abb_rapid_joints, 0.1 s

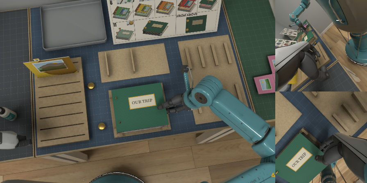R joints 48 76 -41 122 94 -80 128, 413 -265 49, -1 84 -55, 1 -55 -84, 14, tips 15 33 124, 21 62 125, 4 62 125. L joints 110 82 -100 135 113 -59 -44, 345 227 94, 0 0 -100, -1 100 0, 23, tips 16 -20 106, 17 -73 107, 6 -44 74. Torso joints 206. Base. Camera 199 -143 979, 29 -4 -95, -14 -99 0
T_ROB_R: MoveAbsJ [48.3,76.1,-40.7,121.8,93.5,-80.0,128.3], vmax, fine, tool0;
T_ROB_R: g_MoveTo 14.5;
T_ROB_R: Set_thumb [15.2,32.6,123.9];
T_ROB_R: Set_index [21.1,62.1,125.5];
T_ROB_R: Set_middle [4.0,62.0,125.4];
T_ROB_L: MoveAbsJ [109.5,82.2,-99.7,135.1,113.2,-58.5,-44.2], vmax, fine, tool0;
T_ROB_L: g_MoveTo 23.1;
T_ROB_L: Set_thumb [16.2,-20.3,106.4];
T_ROB_L: Set_index [16.5,-73.0,107.3];
T_ROB_L: Set_middle [6.5,-43.8,73.9];
Set_torso [205.5];
Set_base [0.0,0.0,0.0];

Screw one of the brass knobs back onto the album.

T_ROB_R: MoveAbsJ [49.1,76.0,-40.9,122.0,92.2,-81.6,129.0], vmax, fine, tool0;
T_ROB_R: Set_thumb [15.2,32.4,124.0];
T_ROB_R: Set_index [21.1,62.6,125.4];
T_ROB_R: Set_middle [4.0,62.4,125.3];
T_ROB_L: g_MoveTo 23.2;
T_ROB_L: Set_thumb [16.3,-19.9,106.8];
T_ROB_L: Set_index [16.4,-72.9,107.2];
T_ROB_L: Set_middle [6.5,-43.9,73.4];
